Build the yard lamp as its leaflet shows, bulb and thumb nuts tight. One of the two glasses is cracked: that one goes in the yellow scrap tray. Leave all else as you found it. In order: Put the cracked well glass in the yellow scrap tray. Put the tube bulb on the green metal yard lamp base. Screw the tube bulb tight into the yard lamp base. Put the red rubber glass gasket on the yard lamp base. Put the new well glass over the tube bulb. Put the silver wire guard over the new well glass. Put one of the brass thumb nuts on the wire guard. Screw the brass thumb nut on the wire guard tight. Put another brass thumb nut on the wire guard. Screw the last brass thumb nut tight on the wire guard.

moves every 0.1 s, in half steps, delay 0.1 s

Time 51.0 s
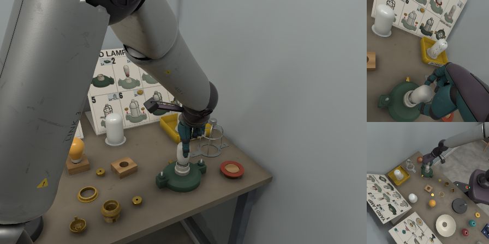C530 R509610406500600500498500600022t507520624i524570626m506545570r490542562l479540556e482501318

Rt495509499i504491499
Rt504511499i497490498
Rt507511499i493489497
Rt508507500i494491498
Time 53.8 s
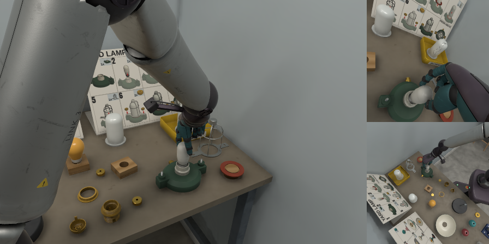C530 R509610406500600501498499600009t501529624i530563626m506545570r490542562l479540556e482501318

hold
Rt508506499i495492497
hold
Rt505508499i496490497
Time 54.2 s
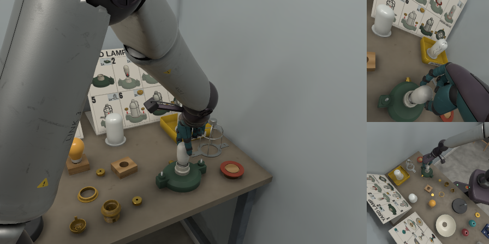C530 R509610406500600501498499600011t503528624i528564626m506545570r490542562l479540556e482501319

Rt502505499i498493498
Rt498499500i501499499
Rt497496500i503502500
Rt499495500i500503500
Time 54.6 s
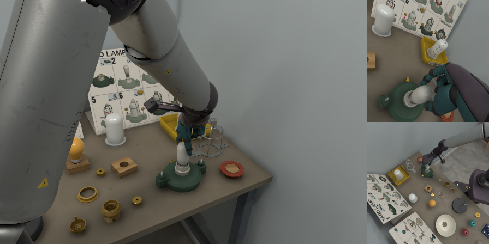C530 R509610406500600500498500600012t501527624i529565626m506545570r490542562l479540556e482501318

Rt505493500i495505500
Rt511494500i489505500
Rt513495500i487504500
Rt499501500i501500500
